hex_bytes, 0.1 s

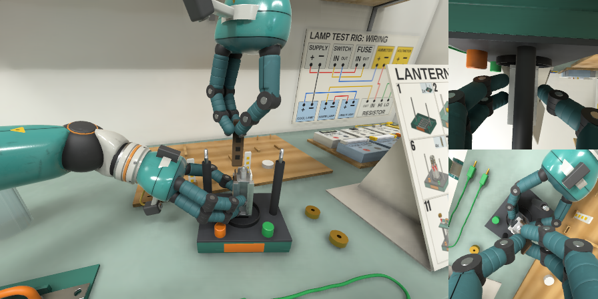R 19 67 234, -9 100 -2, -70 -5 72, 0, tips 0 -6 144, 12 5 145, -12 8 146. L 14 189 239, 93 37 1, -1 0 100, 30, tips 0 24 145, 12 -23 146, -12 -23 147. Base. Head -16 24. Camera 1078, 0 41 91, 100 0 0

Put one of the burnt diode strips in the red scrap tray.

800800800800800800FFF80080080080080080080080080076F8037C38017F47FFB2780081A8008007EA8008007E4800800800800800800
